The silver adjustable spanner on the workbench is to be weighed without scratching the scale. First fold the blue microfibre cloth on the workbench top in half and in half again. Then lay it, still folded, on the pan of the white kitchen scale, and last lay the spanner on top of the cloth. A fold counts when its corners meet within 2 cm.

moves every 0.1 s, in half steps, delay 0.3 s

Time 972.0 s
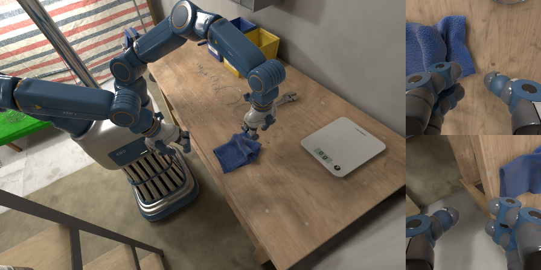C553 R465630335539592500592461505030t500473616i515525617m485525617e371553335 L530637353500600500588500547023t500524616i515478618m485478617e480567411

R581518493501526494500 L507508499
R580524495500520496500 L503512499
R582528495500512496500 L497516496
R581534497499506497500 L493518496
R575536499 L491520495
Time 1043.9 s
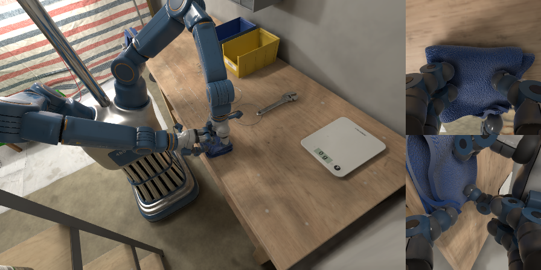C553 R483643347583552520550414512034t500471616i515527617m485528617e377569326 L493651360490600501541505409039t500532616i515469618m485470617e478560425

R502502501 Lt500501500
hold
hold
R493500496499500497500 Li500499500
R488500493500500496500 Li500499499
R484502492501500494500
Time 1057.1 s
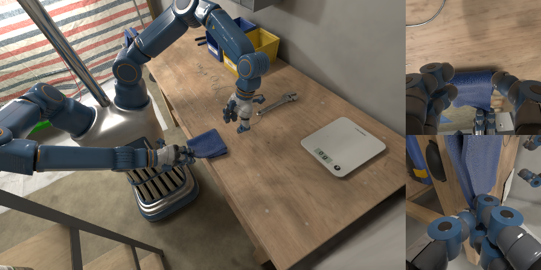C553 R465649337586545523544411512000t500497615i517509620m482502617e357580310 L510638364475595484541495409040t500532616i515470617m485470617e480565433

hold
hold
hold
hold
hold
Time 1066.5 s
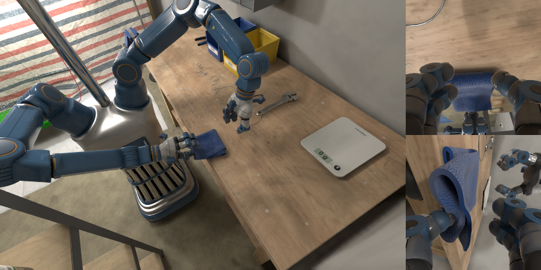C553 R468647347592527529525404508040t500468616i515531618m485531618e360587308 L510638364475595484541495409040t500532616i515470617m485470617e480565434

hold
R490500497i500501500m500501500
R480502494t500494500i500506500m500506500
R477502492t500488500i500512500m500512500
R478504495t500486500i500514500m500514500
R479508500
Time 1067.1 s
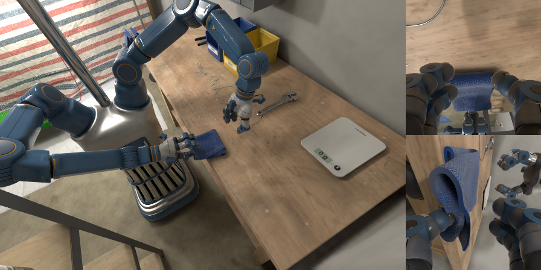C553 R467647347592527529525404508040t500468616i515531618m485531618e358587308 L510638364475595484541495409040t500532616i515470617m485470617e480565434

R478514507499502502500
R483520516498502504500
R488524523498500504500
R489526526500500504500
R489526526500500504500
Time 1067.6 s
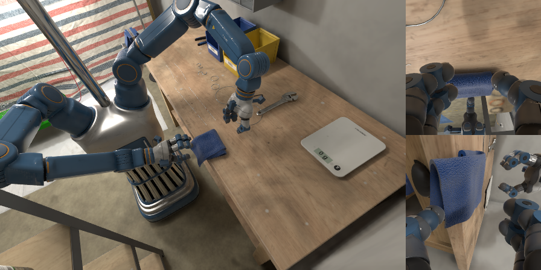C553 R461650347592528528526404508068t500454616i515544618m485544618e356586307 L510638364475595484541495409040t500532616i515470617m485470617e480565434

R491524525
R492518519499500502500
R496510512499500502500
hold
hold
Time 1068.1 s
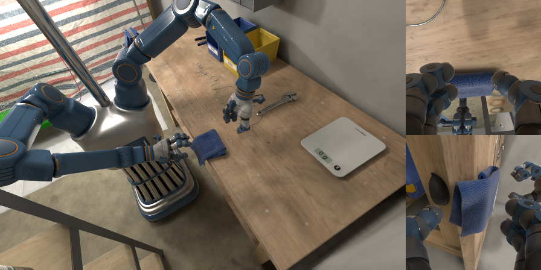C553 R458657353591531528529405509069t500453616i515545618m485545618e360587309 L510638364475595484541495409040t500532616i515470617m485470617e480565434

hold
hold
R505504512500498496500t500499500i500501500m500501500
R510508523503496490500t500493500i500507500m500507500
R515508528504496488500t500492500i500508500m500508500
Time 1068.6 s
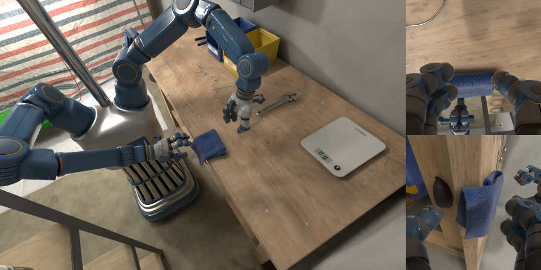C553 R458658354591531527530405509069t500453616i515545618m485545618e361587309 L510638364475595484541495409040t500532616i515470617m485470617e480565434

R517506527503498490500
R521502525502498492500
R524498519
R524496515
R522492514
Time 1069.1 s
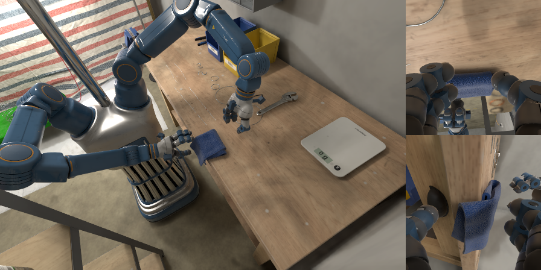C553 R462659360592523530522403508083t500446616i515552618m485552618e366596309 L510638364475595484541495409040t500532616i515470617m485470617e480565434

R515486510
R507482504
R500482500
R498482499
R497484501
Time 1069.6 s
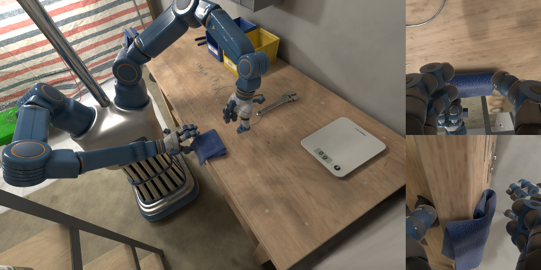C553 R467657363592522531521403507085t500446616i515553618m485553618e370594312 L510638364475595484541495409040t500532616i515470617m485470617e480565434

R496484500
R495482497
R493482496
R493484496
R495484497
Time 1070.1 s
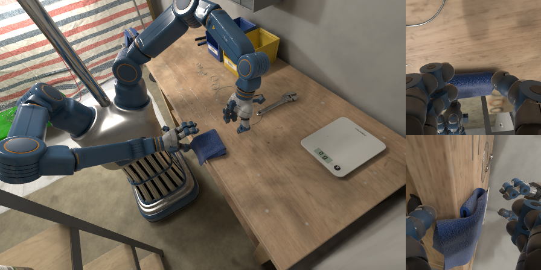C553 R466653363592522531521403508085t500445616i515553618m485553618e368590312 L510638364475595484541495409040t500532616i515470617m485470617e480565434

R494484499
R495484497
R496482498
R496482500
R497482501
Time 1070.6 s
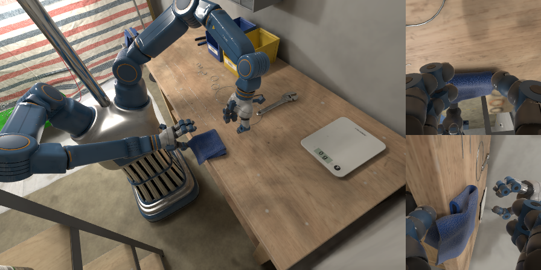C553 R465648362592522531521403507085t500445616i515553618m485553618e366586311 L510638364475595484541495409040t500532616i515470617m485470617e480565434

R498484499
R500484500
R500484500
hold
hold
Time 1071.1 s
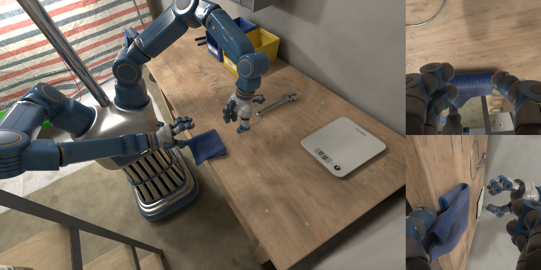C553 R464644362592522531521403507085t500445616i515553618m485553618e364582312 L510638364475595484541495409040t500532616i515470617m485470617e480565434

hold
hold
R489502492500500504500t500498500i500503500m500503500 L482500495503502495500
R478508482497500510500t500495500i500505500m500505500 L463502492505504491500
R475512475495502513500 L450504487508506489500
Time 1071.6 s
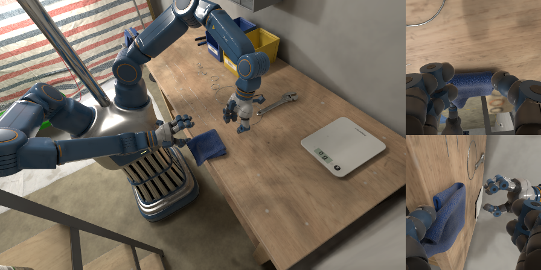C553 R464642362592522531521403507085t500445616i515553618m485553618e364581312 L510638364475595484541495409040t500532616i515470617m485470617e480565434

R478516473494502515500 L447506488509506487500
R490522468494500520500 L448506486509504487500
R497528462493500521500 L448508486510502489500
R504530459492500523500 L449508485512502490500
R507532461492500523500 L451510486514502491500
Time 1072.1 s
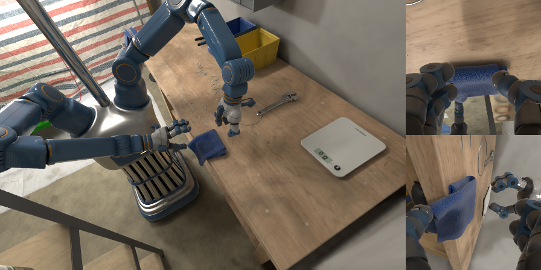C553 R459646356590533529532406511093t500441616i515557618m485557618e359576312 L500640362484598491537497407040t500532616i515470617m485470617e476557431

R506528467494500520500 L457516487510500494500
R504520475495500513500 L465520489507500495500
R503510486496500507500 L479520493
L488518496
L496512500
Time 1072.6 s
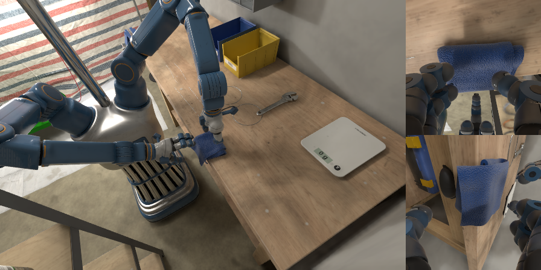C553 R460654346581552527549414516094t500441616i515558618m485558618e361575313 L487643357491600501536504407040t500532616i515470617m485470617e474555424

hold
hold
hold
L500502500
L500508500
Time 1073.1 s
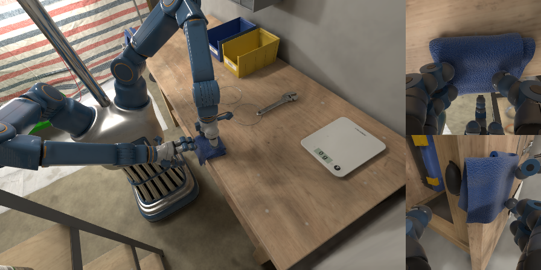C553 R461654345580554526551416517094t500441616i515558618m485558618e361575313 L485647357492600502536505407040t500532616i515470617m485470617e475556422

L500510500
L499508502
L499506502
L500504500
L498502499
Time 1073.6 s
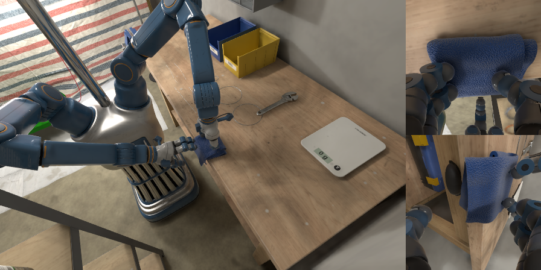C553 R461654345580554526551416517094t500441616i515558618m485558618e361575313 L485648357492600502536505407040t500532616i515470617m485470617e475557422

hold
hold
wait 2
L500502500
hold
hold
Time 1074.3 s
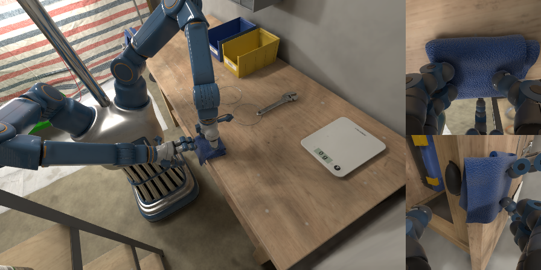C553 R461654345580554526551416517094t500441616i515558618m485558618e361575313 L484649357492600502536505407040t500532616i515470617m485470617e476557422

hold
L499500502t500499500
hold
hold
L500500500
hold
L500502500
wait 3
L499502502
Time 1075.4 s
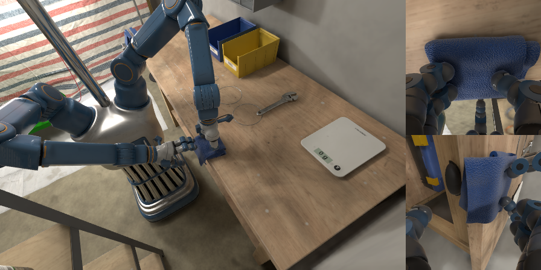C553 R461654345580554526551416517094t500441616i515558618m485558618e361575313 L485650357492600502536505407039t500532616i515470617m485470617e476557422

Lt500501500
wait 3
L500502500
hold
L500500500
Li500499501
hold
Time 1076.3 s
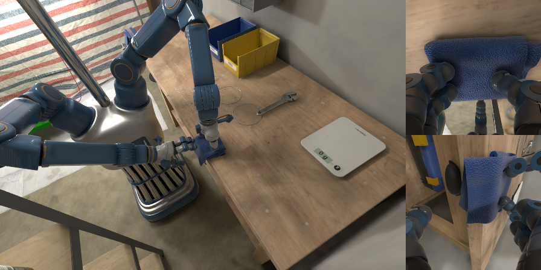C553 R461654345580554526551416517094t500441616i515558618m485558618e361575313 L485650357492600502536505407040t500532616i515470617m485470617e476558422

L500502500
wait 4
L501502503500498500500
L504502505500496500500
L511502506500496500500
L514502507500494500500
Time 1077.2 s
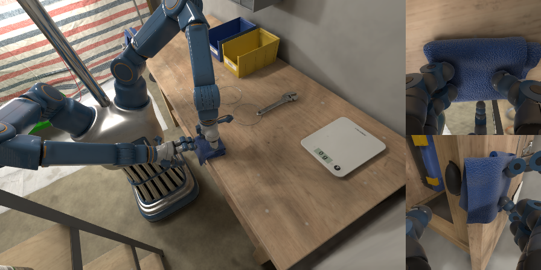C553 R461654345580554526551416517094t500441616i515558618m485558618e361575313 L485650357492600502536505407040t500532616i515470618m485470617e476558422

L516502508500492500500
L515502510500492500500
L517502511500492500500
L518502509500490500500
L516502508500492500500
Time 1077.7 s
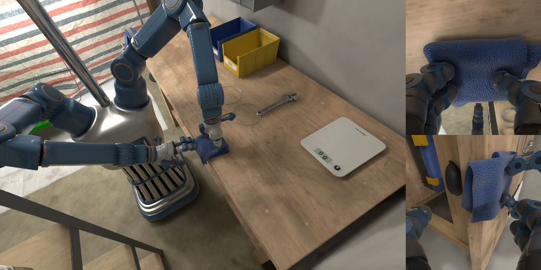C553 R461654345580554526551416517094t500441616i515558618m485558618e361575313 L488651358492600501541504409040t500532616i515470618m485470617e476558423

L512502507500494500500
L508502506500496500500i501499500
L504502505
Lm501499500
hold
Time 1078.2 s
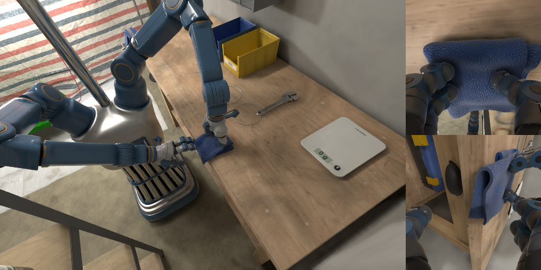C553 R461654345580554526551416517094t500441616i515558618m485558618e361575313 L492651360492600501547504412040t500532616i515470618m485470617e476558424

hold
Rt500504500i500497500m500497500
Rt500509500i500491500m500491500
Rt500511500i500489500m500489500
Rt500511500i500489500m500489500
Rt500507500i500494500m500494500
Rt500502500i500498500m500498500
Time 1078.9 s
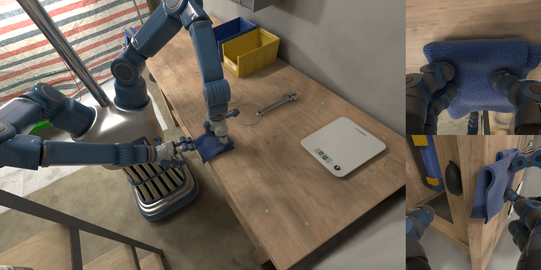C553 R461654345580554526551416517082t500447616i515552618m485552618e361575313 L492651361492600501547504412040t500532616i515470617m485469617e476558424

hold
Rt500504500i500496500m500495500
hold
Lm499500500
Rt500504499i500496499m500497499
Rt500501500i500499500m500499500
Ri500499500
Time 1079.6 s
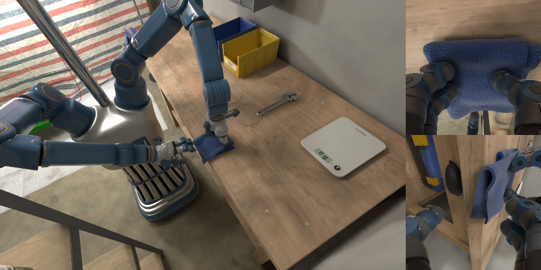C553 R461654345580554526551416517065t500456616i515544618m485543618e361575313 L492651361492600501547504412040t500532616i515470617m485469617e476558424

hold
R504502500501498498500
R515506501503496495500
R524510501506492489500 Lm500500501
R531514501507490488500
R532512499505490487500
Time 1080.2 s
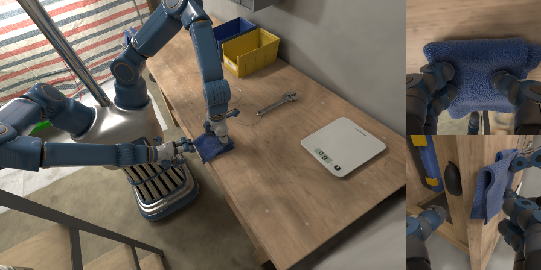C553 R462655345581552528549414517062t500457616i515542618m485542618e361578312 L492651361492600501547504412040t500532616i515470617m484469617e476558424

R534508504504492488500 Lm501500500
R533504506505494491500
R531502510
R528498510 Lm500499500
R525494513
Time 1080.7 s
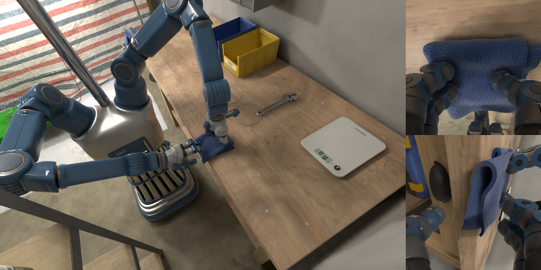C553 R471658346583542537538409516062t500457616i515542618m485542618e358603306 L492651361492600501547504412040t500532616i515469617m485470618e476558424

R519490512
R509486505
R504482502
R500482500
R498482499
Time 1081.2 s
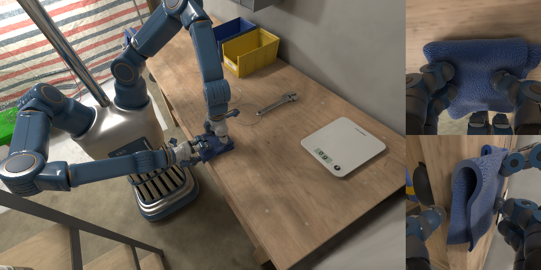C553 R477656348583541537538409516062t500457616i515542618m485542618e363603308 L492651361492600501547504412040t500532616i515469617m485470618e476558424

R496482498 Lm500499499
R498482499
R498482499 Lt500501501
R499480502 Lm500499500
R499480502
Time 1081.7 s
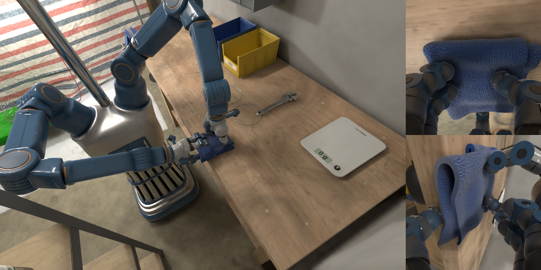C553 R476651348583541537538409516062t500457616i515542618m485542618e363599308 L492651361492600501547504412040t500532616i515469617m485469617e476558424

R501482503
R502484501
R502486501 Lm500500501
Lt500501500
R500498500
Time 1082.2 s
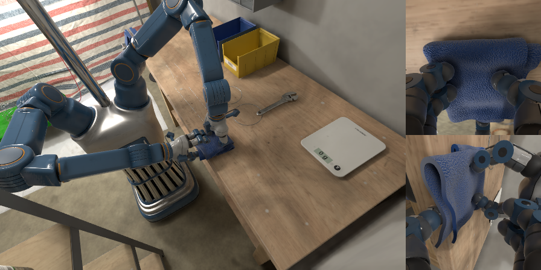C553 R476646348583541537538409516062t500457616i515542618m485542618e362595308 L492651361492600501547504412040t500532616i515469617m485469617e476558424

hold
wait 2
R502500501497500501500t500505500i500495500m500495500 Lt500501500
R505500503
R505498503499500502500t500505500i500495500m500495500
R505498503498500504500t500506500i500494500m500495500
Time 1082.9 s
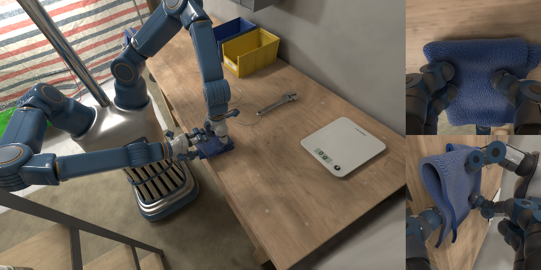C553 R476645348583541537538409516062t500457616i515542618m485542618e362594308 L492651361492600501547504412040t500532616i515469617m485469617e476558424

R505498503t500502499i500498499m500498499
R504498505499500502500t500506499i500495499m500495499
R505500503498500504500t500502499i500498499m500498499
R505500503t500506499i500496499m500496499
Rt500500501i500499500m500499500
